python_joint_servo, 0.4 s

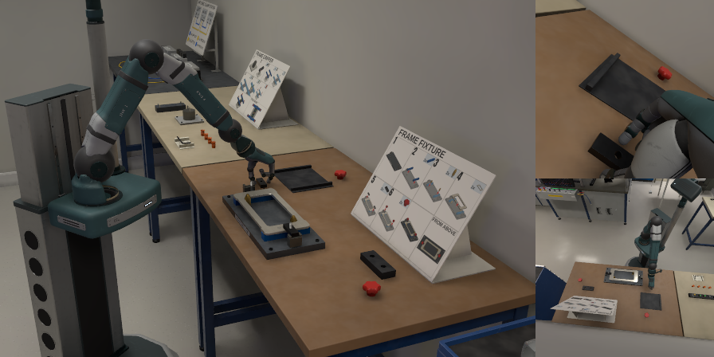R joints -59 25 116 0 14, 324 482 15, -11 10 -99, 68 74 0, 21, tips 15 21 124, 15 72 126, 6 43 74. Torso joints 549. Base. Camera 1358 -1151 807, -49 79 -38, 85 52 0
arm.servo_j([-1.028, 0.442, 2.030, 0.008, 0.252])
arm.gripper.move(0.021)
arm.move_thumb(0.015, 0.021, 0.124)
arm.move_index(0.015, 0.072, 0.126)
arm.move_middle(0.006, 0.043, 0.074)
torso.move(0.549)
base.move(0.000, 0.000, 0.000)

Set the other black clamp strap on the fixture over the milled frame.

arm.servo_j([-1.028, 0.442, 2.031, 0.007, 0.252])
arm.gripper.move(0.013)
arm.move_thumb(0.015, 0.026, 0.124)
arm.move_index(0.015, 0.065, 0.126)
